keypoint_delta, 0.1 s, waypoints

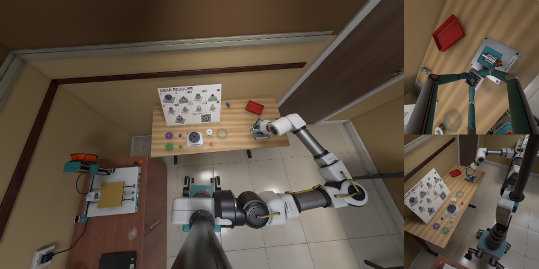R 378 886 401, -3 91 42, 7 42 -90, 31, tips 0 -14 198, 22 12 199, -23 13 199. Base. Camera 1754, -1 93 36, 100 1 0

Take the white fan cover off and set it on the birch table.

R446533490498501493497491520t500518493i473485489m526486491 B500500500
